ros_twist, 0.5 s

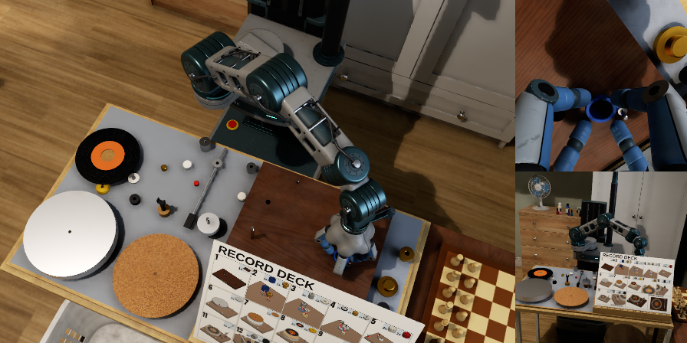R 456 405 834, 9 4 -99, 99 8 10, 41, tips 0 -30 155, 29 0 156, 0 30 156, -31 0 157. Base. Camera 907 369 2053, -41 -18 -89, -42 91 1

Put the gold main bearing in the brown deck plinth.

twist: {linear: {x: -0.015, y: 0.028, z: 0.050}, angular: {x: 0.00, y: 0.01, z: 0.00}}
gripper: {position: 0.047}
thumb: {thumb_x: 0.000, thumb_y: -0.006, thumb_z: 0.003}
index: {index_x: 0.006, index_y: 0.000, index_z: 0.003}
middle: {middle_x: 0.000, middle_y: 0.005, middle_z: 0.002}
ring: {ring_x: -0.004, ring_y: 0.000, ring_z: 0.002}
cmd_vel: {linear: {x: 0.000, y: 0.000}, angular: {z: 0.000}}
